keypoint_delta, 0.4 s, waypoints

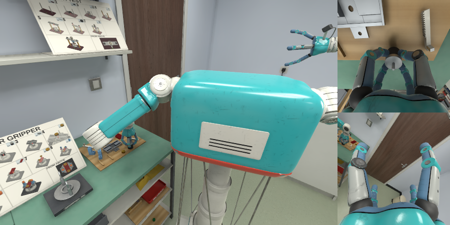R 575 48 781, -79 14 59, 61 8 79, 126, tips 0 -73 123, 72 0 123, 0 72 123, -72 0 123. L -245 625 794, -1 100 -1, -10 1 99, 31, tips 0 21 123, 22 0 123, 0 -22 123, -22 0 123. Base. Camera 668, 0 45 89, 100 -1 0

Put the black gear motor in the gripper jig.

R501500500500501499500501500 L499478499503500485500500515t500484492i477500488m500523488r522500489
